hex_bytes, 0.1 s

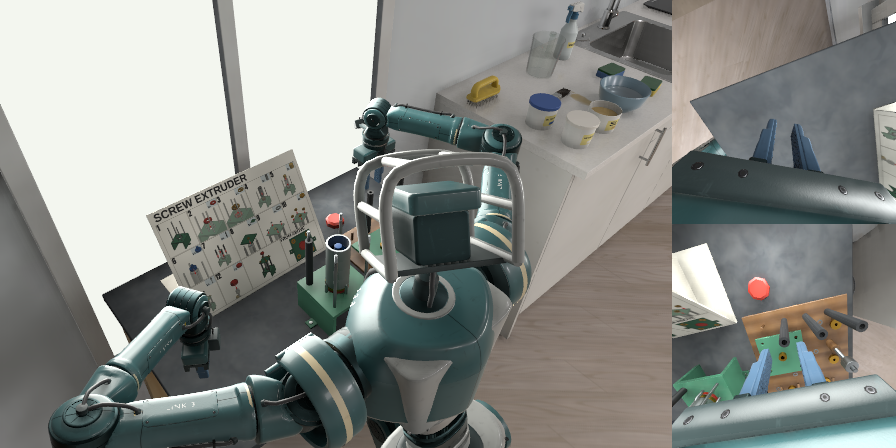R 116 903 1150, 0 100 0, 76 0 65, 36. L -259 1006 636, 0 100 1, -13 -1 99, 22. Base. Camera 1090, 1 68 73, 100 -2 0

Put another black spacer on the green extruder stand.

7FE805838800800800ACF800800800800800800CD3800800800
